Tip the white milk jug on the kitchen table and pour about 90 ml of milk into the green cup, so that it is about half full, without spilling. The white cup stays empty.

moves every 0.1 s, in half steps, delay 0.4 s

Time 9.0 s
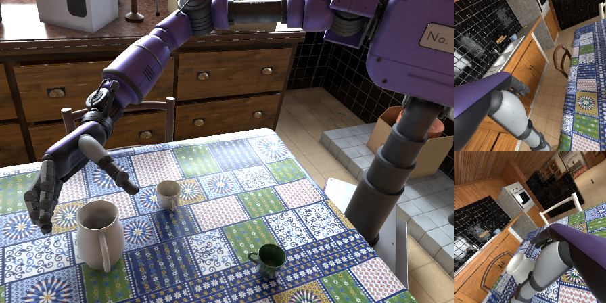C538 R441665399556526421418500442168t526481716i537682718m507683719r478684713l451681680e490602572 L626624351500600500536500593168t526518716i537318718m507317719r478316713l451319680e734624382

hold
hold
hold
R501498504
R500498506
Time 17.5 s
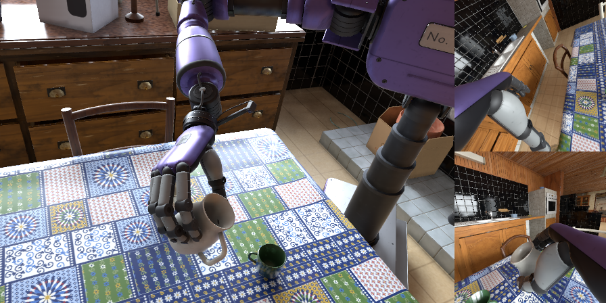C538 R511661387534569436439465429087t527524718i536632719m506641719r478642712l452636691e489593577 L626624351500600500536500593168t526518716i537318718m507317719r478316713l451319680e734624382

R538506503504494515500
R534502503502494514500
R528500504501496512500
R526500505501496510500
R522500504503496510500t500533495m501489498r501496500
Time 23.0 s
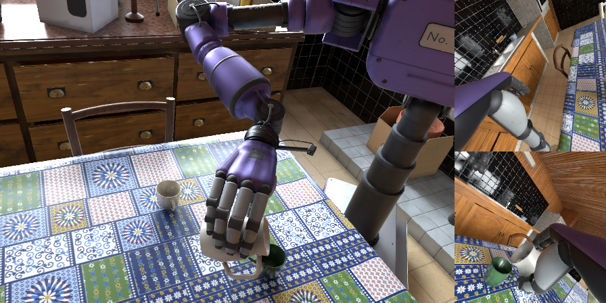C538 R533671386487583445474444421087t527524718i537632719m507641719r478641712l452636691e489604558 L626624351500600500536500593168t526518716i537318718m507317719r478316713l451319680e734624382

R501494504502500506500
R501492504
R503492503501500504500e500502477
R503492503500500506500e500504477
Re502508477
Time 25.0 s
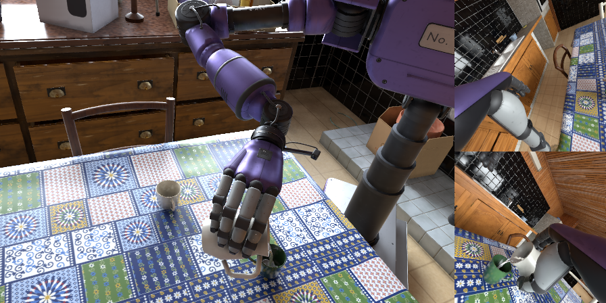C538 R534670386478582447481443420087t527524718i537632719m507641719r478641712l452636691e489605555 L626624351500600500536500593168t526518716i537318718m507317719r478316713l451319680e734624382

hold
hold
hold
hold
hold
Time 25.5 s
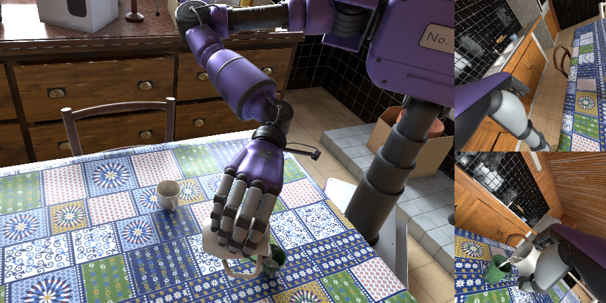C538 R534670386477581446481442421087t527524718i537632719m507641719r478641712l452636691e489605555 L626624351500600500536500593168t526518716i537318718m507317719r478316713l451319680e734624382

hold
hold
hold
hold
hold
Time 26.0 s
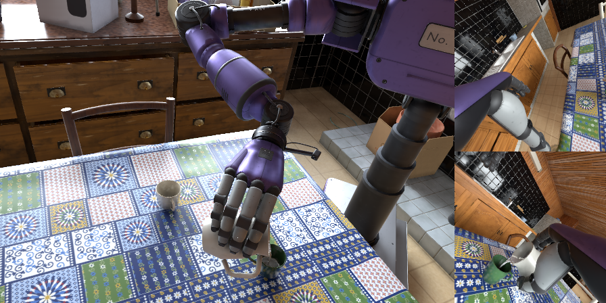C538 R534670386477581446481442421087t527524718i537632719m507641719r478641712l452636691e489605555 L626624351500600500536500593168t526518716i537318718m507317719r478316713l451319680e734624382

hold
hold
hold
hold
hold
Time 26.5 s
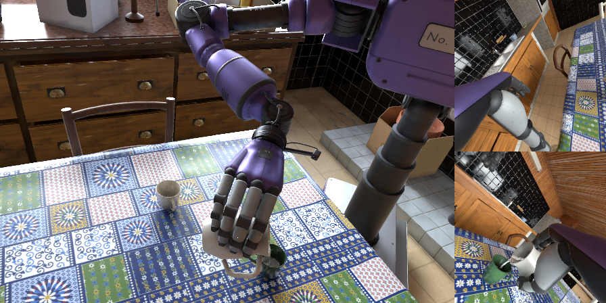C538 R534670386477581446481442421087t527524718i537632719m507641719r478641712l452636691e489605555 L626624351500600500536500593168t526518716i537318718m507317719r478316713l451319680e734624382

hold
hold
hold
hold
hold
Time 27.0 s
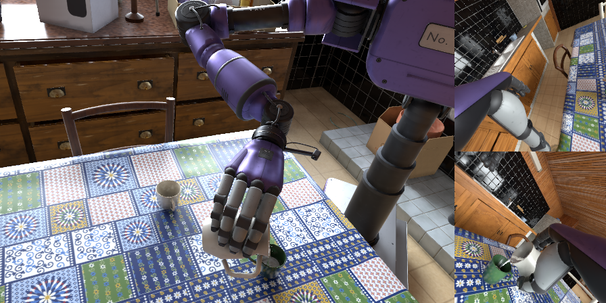C538 R534670386477581446481442421087t527524718i537632719m507641719r478641712l452636691e489605555 L626624351500600500536500593168t526518716i537318718m507317719r478316713l451319680e734624382

hold
hold
hold
hold
hold
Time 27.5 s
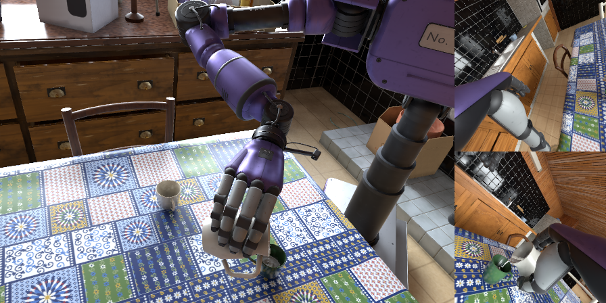C538 R534670386477581446481442421087t527524718i537632719m507641719r478641712l452636691e489605555 L626624351500600500536500593168t526518716i537318718m507317719r478316713l451319680e734624382

hold
hold
hold
hold
hold
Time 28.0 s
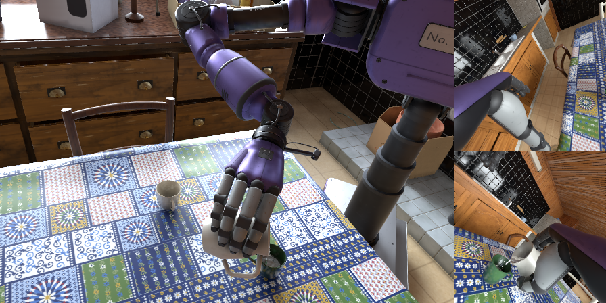C538 R534670386477581446481442421087t527524718i537632719m507641719r478641712l452636691e489605555 L626624351500600500536500593168t526518716i537318718m507317719r478316713l451319680e734624382

hold
Rt499533495i499486498r500496500
hold
hold
hold
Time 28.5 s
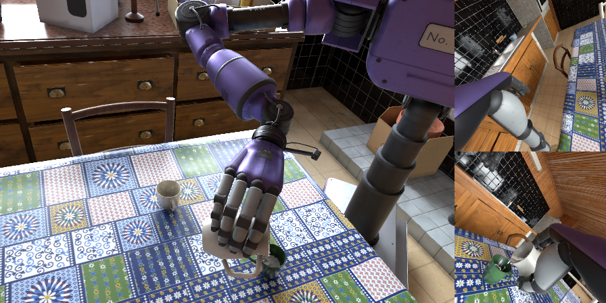C538 R534670386477581446481442421087t527524718i537632719m507641719r478641712l452636691e489605555 L626624351500600500536500593168t526518716i537318718m507317719r478316713l451319680e734624382

hold
hold
hold
hold
hold
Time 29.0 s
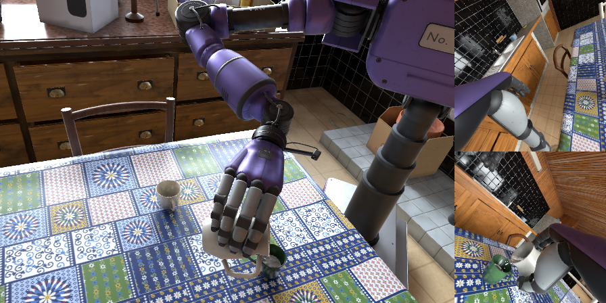C538 R534670386477581446481442421087t527524718i536632719m507641719r478641712l452636691e489605555 L626624351500600500536500593168t526518716i537318718m507317719r478316713l451319680e734624382

hold
hold
hold
hold
hold
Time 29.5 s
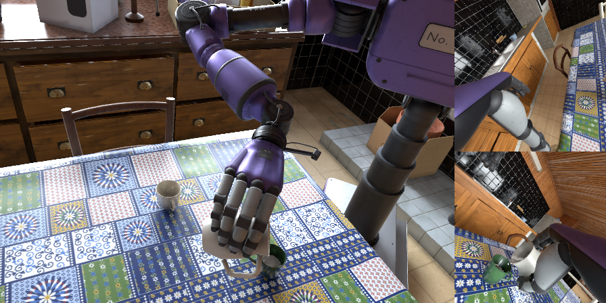C538 R534670386477581446481442421087t527524718i536632719m507641719r478641712l452636691e489605555 L626624351500600500536500593168t526518716i537318718m507317719r478316713l451319680e734624382

hold
hold
hold
hold
hold
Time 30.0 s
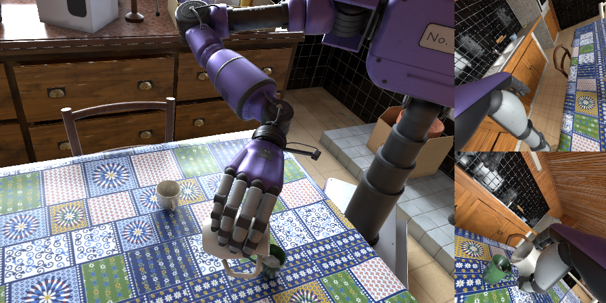C538 R534670386477581446481442421087t527524718i536632719m507641719r478641712l452636691e489605555 L626624351500600500536500593168t526518716i537318718m507317719r478316713l451319680e734624382

hold
hold
hold
hold
hold
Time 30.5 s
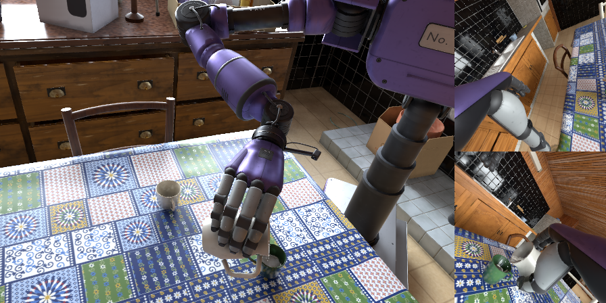C538 R534670386477581446481442421087t527524718i536632719m507641719r478641712l452636691e489605555 L626624351500600500536500593168t526518716i537318718m507317719r478316713l451319680e734624382

hold
hold
hold
hold
hold
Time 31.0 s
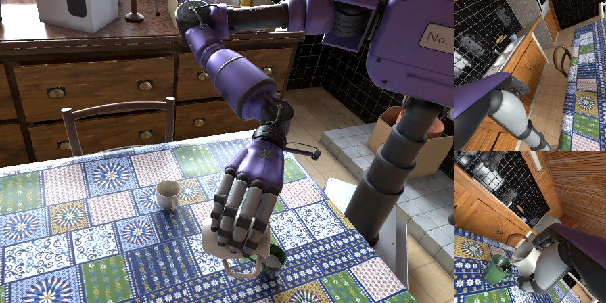C538 R534670386477581446481442421087t527524718i536632719m507641719r478641712l452636691e489605555 L626624351500600500536500593168t526518716i537318718m507317719r478316713l451319680e734624382

hold
hold
hold
hold
hold
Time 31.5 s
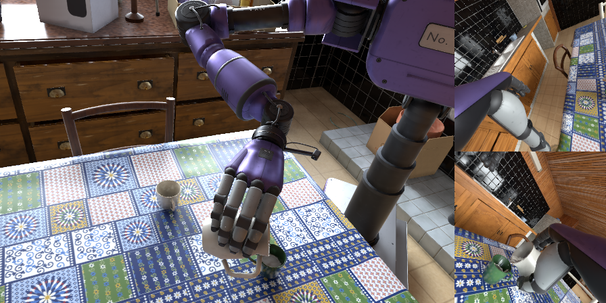C538 R534670386477581446481442421087t527524718i536632719m507641719r478641712l452636691e489605555 L626624351500600500536500593168t526518716i537318718m507317719r478316713l451319680e734624382

hold
hold
hold
hold
hold
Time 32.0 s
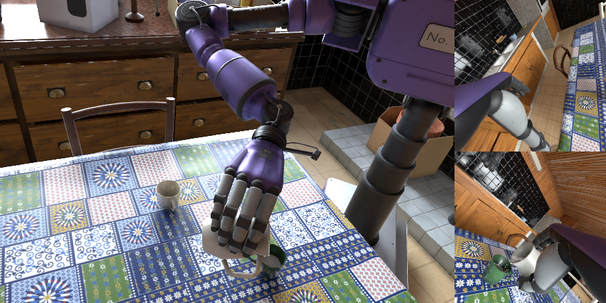C538 R534670386477581446481442421087t527524718i536632719m507641719r478641712l452636691e489605555 L626624351500600500536500593168t526518716i537318718m507317719r478316713l451319680e734624382

hold
hold
hold
hold
hold
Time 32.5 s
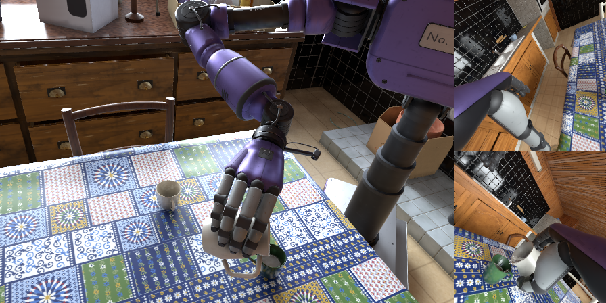C538 R534670386477581446481442421087t527524718i536632719m507641719r478641712l452636691e489605555 L626624351500600500536500593168t526518716i537318718m507317719r478316713l451319680e734624382

hold
hold
hold
hold
hold
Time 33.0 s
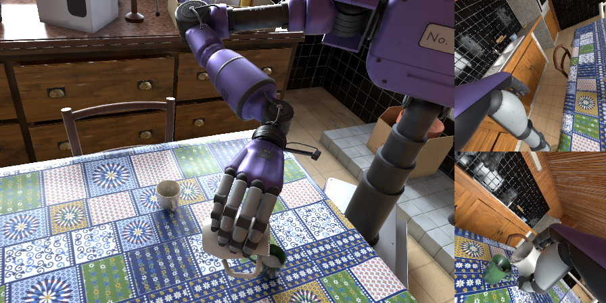C538 R534670386477581446481442421087t527524718i536632719m507641719r478641712l452636691e489605555 L626624351500600500536500593168t526518716i537318718m507317719r478316713l451319680e734624382

hold
hold
hold
hold
hold
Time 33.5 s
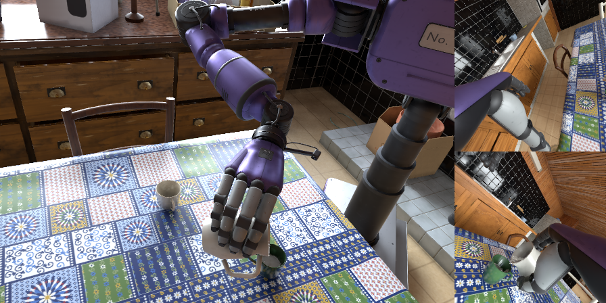C538 R534670386477581446481442421087t527524718i536632719m507641719r478641712l452636691e489605555 L626624351500600500536500593168t526518716i537318718m507317719r478316713l451319680e734624382

R504494501501500504500
R506494500500500506500
R509492502500500506500
R509494504502500506500
R507492504502500506500
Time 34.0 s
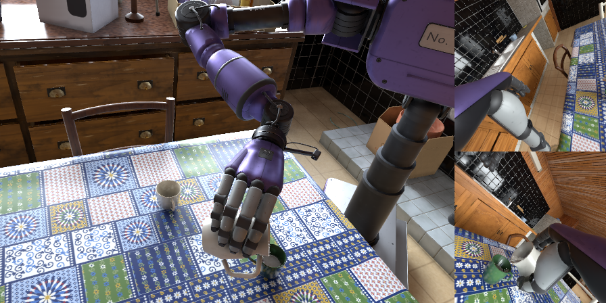C538 R534670386477581446481442420087t527524718i536632719m507641719r478641712l452636691e489605555 L626624351500600500536500593168t526518716i537318718m507317719r478316713l451319680e734624382

hold
R503494503
R503494503501500502500
hold
hold
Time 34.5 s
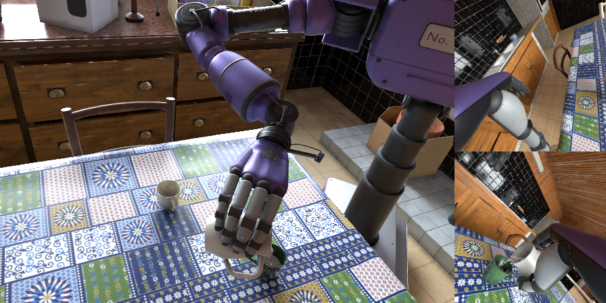C538 R535670386474581447484442420087t527524718i536632719m507641719r478641712l452636691e489606552 L626624351500600500536500593168t526518716i537318718m507317719r478316713l451319680e734624382

hold
hold
hold
hold
hold
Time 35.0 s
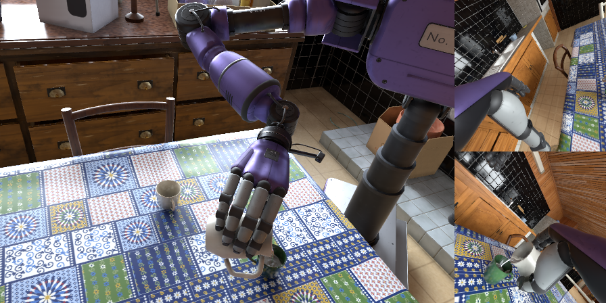C538 R536670386474581447484442420087t527524718i536632719m507641719r478641712l452636691e489606552 L626624351500600500536500593168t526518716i537318718m507317719r478316713l451319680e734624382

hold
hold
hold
hold
hold
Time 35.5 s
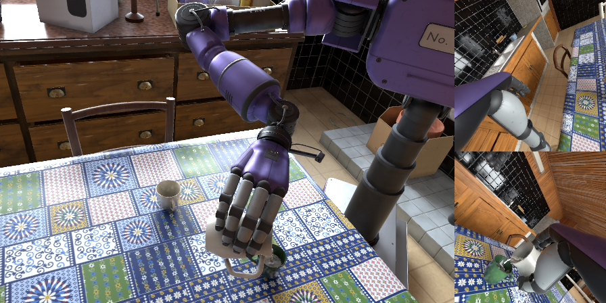C538 R536670386474581447484442420087t527524718i536632719m507641719r478641712l452636691e489606552 L626624351500600500536500593168t526518716i537318718m507317719r478316713l451319680e734624382

hold
hold
hold
hold
hold
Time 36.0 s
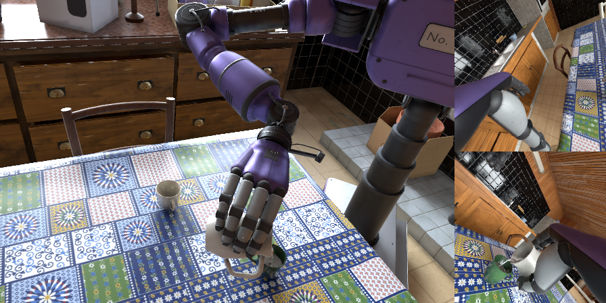C538 R536670386474581447484442420087t527524718i536632719m507641719r478641712l452636691e489606552 L626624351500600500536500593168t526518716i537318718m507317719r478316713l451319680e734624382

hold
hold
Rt498534495i500487499m501488497
hold
hold
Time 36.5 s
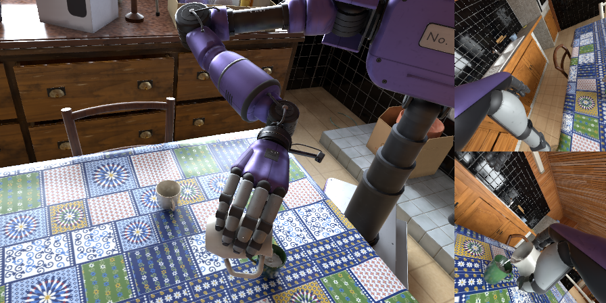C538 R536670386474581447484442420087t527524718i536632719m507641719r478641712l452636691e489606552 L626624351500600500536500593168t526518716i537318718m507317719r478316713l451319680e734624382

hold
hold
hold
hold
hold
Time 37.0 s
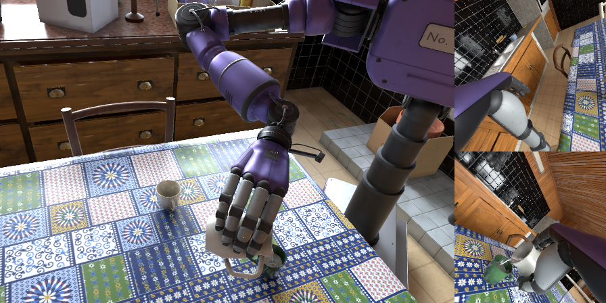C538 R536670386474581447484442420087t527524718i537632720m507641719r478641712l452636691e489606552 L626624351500600500536500593168t526518716i537318718m507317719r478316713l451319680e734624382

hold
hold
hold
hold
hold
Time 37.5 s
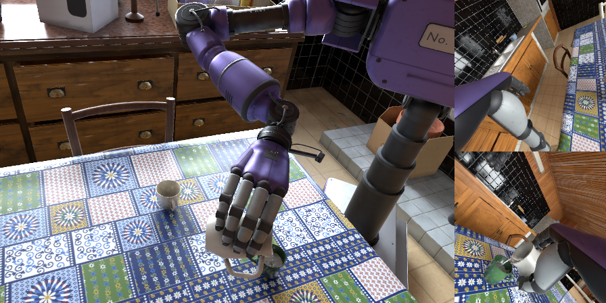C538 R536670386474581447484442420087t527524718i537632720m507641719r478641712l452636691e489606552 L626624351500600500536500593168t526518716i537318718m507317719r478316713l451319680e734624382

hold
hold
hold
hold
hold
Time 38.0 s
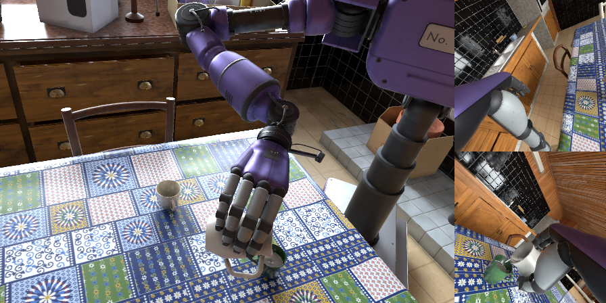C538 R536670386474581447484442420087t527524718i537632720m507641719r478641712l452636691e489606552 L626624351500600500536500593168t526518716i537318718m507317719r478316713l451319680e734624382

hold
hold
hold
hold
hold
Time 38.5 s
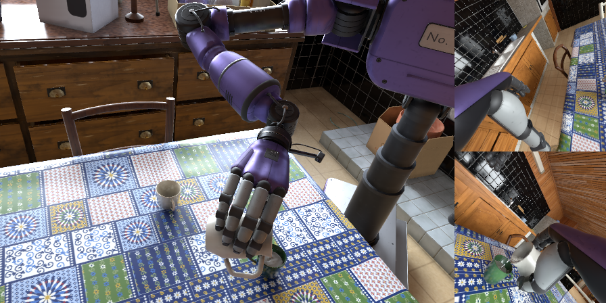C538 R536670386474581447484442420087t527524718i537632720m507641719r478641712l452636691e489606552 L626624351500600500536500593168t526518716i537318718m507317719r478316713l451319680e734624382

hold
hold
hold
hold
hold
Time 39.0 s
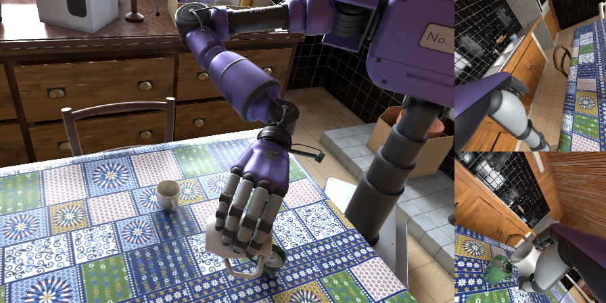C538 R536670386474581447484442420087t527524718i537632720m507641719r478641712l452636691e489606552 L626624351500600500536500593168t526518716i537318718m507317719r478316713l451319680e734624382

hold
hold
hold
hold
hold
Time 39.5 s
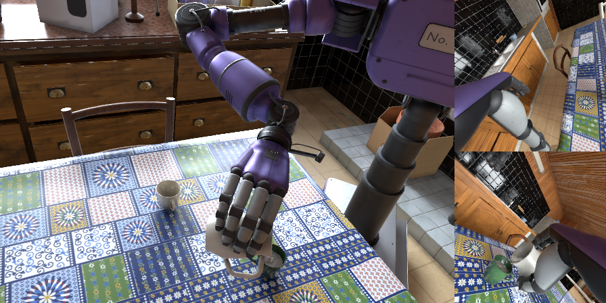C538 R536670386474581447484442420087t527524718i537632720m507641719r478641712l452636691e489606552 L626624351500600500536500593168t526518716i537318718m507317719r478316713l451319680e734624382

hold
hold
hold
R499494502499500496500
R495492504499500488500
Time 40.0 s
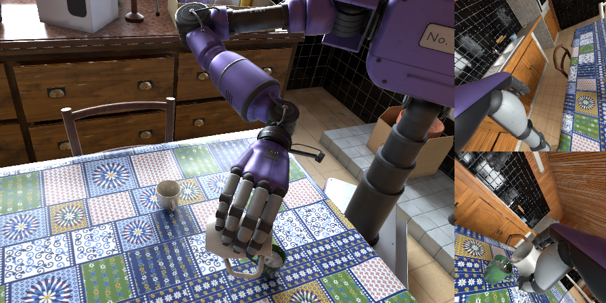C538 R536670386474581447484442420087t527524718i537632720m507641719r478641712l452636691e489606552 L626624351500600500536500593168t526518716i537318718m507317719r478316713l451319680e734624382

R493492506497500482500
R492492507496500480500
R493494506496500480500
R492492502496500480500
R497492503497500484500
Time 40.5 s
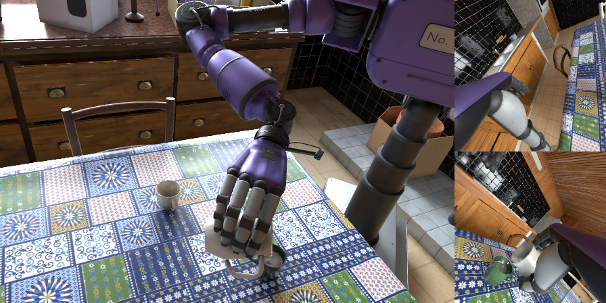C538 R535670386479582447480443420087t527524718i537632720m507641719r478642712l452636691e489606553 L626624351500600500536500593168t526518716i537318718m507317719r478316713l451319680e734624382

R499492504497502490500
hold
hold
hold
Rt499534495
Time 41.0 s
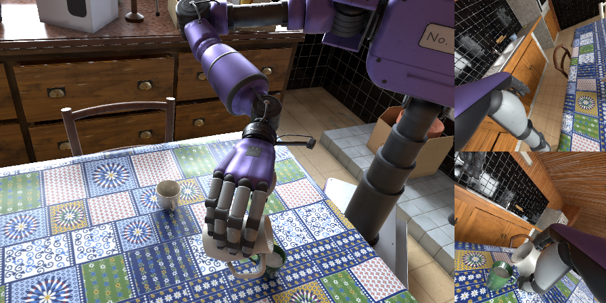C538 R535669386496583445470446421087t527524718i537632720m507641719r478642712l452636691e489603560 L626624351500600500536500593168t526518716i537318718m507317719r478316713l451319680e734624382

hold
hold
R499494502500500500500
R499492502
R497490505499500496500
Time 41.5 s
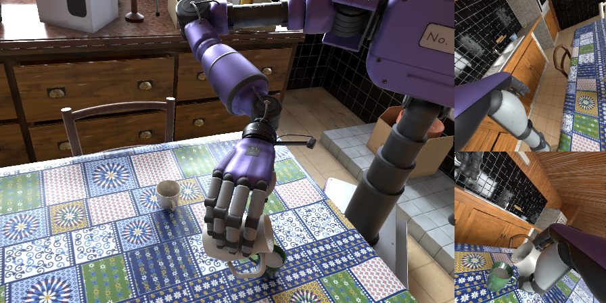C538 R535669386496583444468446422087t527524718i537632720m507641719r478642712l452636691e489603560 L626624351500600500536500593168t526518716i537318718m507317719r478316713l451319680e734624382

R497490505498500494500e500500487
R493490506498502492500e500500487
R491486505497502490500e501502489
R489486505497502488500e500502494
R485484506497504488500
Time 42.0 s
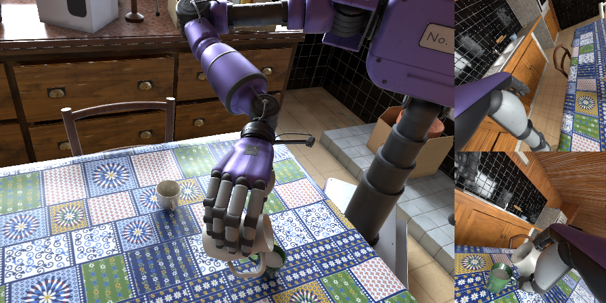C538 R534669386498583444467446422087t527524718i537632720m507641719r478642712l452636691e489603561 L626624351500600500536500593168t526518716i537318718m507317719r478316713l451319680e734624382

R481482508496504487500
R475482507496504485500
R471484506496504485500
R468482503495504483500
R466480504494504481500
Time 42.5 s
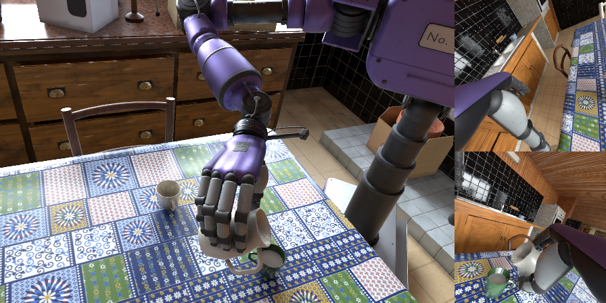C538 R531666386506581442459449425087t527524718i537632720m507641719r478642712l452636691e489600565 L626624351500600500536500593168t526518716i537318718m507317719r478316713l451319680e734624382

R460484505496506480500
R454484505494508481500
R451484502494506481500
R449486504494506481500
R443488506494508481500t501533495m500488496
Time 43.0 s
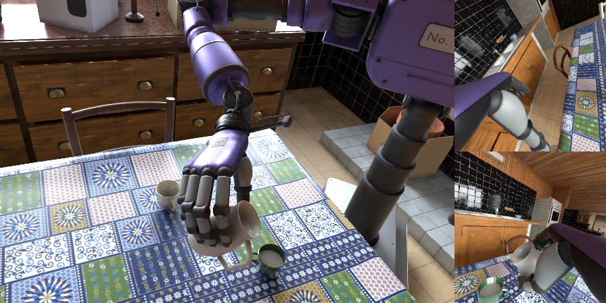C538 R523663386520576438448455428087t526524718i537632720m507641719r478642713l452636691e489597571 L626624351500600500536500593168t526518716i537318718m507317719r478316713l451319680e734624382

R441490505494508479500
R438492501494508479500
R435494500494508481500
R434494503495508483500
R433492505495508483500
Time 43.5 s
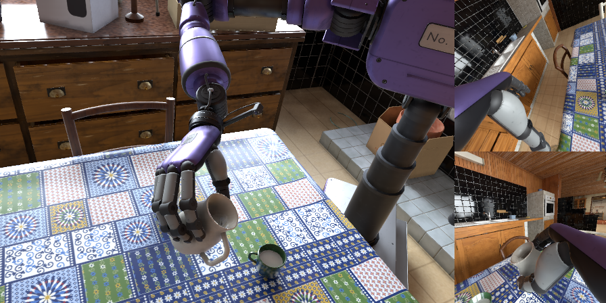C538 R510660386533567434436465432086t526524718i537632720m507641718r478642713l452636691e489595576 L626624351500600500536500593168t526518716i537318718m507317719r478316713l451319680e734624382

R433496505495510483500
R433502505495510483500
R437506504495508483500
R439504505496508485500
R440504507496508487500
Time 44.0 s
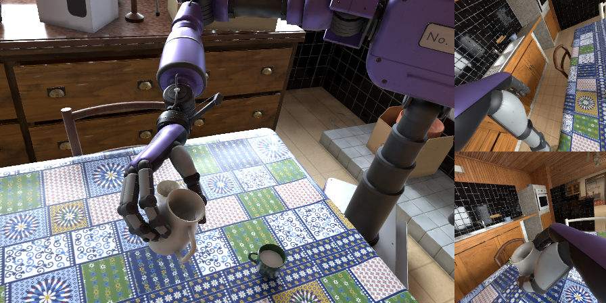C538 R492658385544556430427476436086t526524718i537632720m507641718r478642712l452636691e490596578 L626624351500600500536500593168t526518716i537318718m507317719r478316713l451319680e734624382

R442504507497510488500
R445506506497508488500
R451508502497508490500e500528463
R452508501500508494500e499526461
R457510504500506494500e499522461
